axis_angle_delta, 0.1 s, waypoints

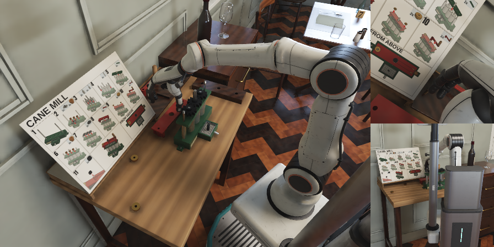R 625 151 97, 1 1 -100, 93 36 1, 101, tips 22 5 177, 34 127 178, 9 128 178, -14 57 94, -31 55 85. Camera -29 578 792, 53 -43 -73, -63 -78 0

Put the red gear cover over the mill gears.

position: 0.1 -0.2 -1.6; rotation: -0.15 -0.98 -0.14 0.8; gripper: 10.1; thumb: 0.0 0.0 0.0; index: 0.0 0.0 0.0; middle: 0.0 -0.1 0.0; ring: 0.0 0.0 -0.1; little: 0.1 0.0 -0.1
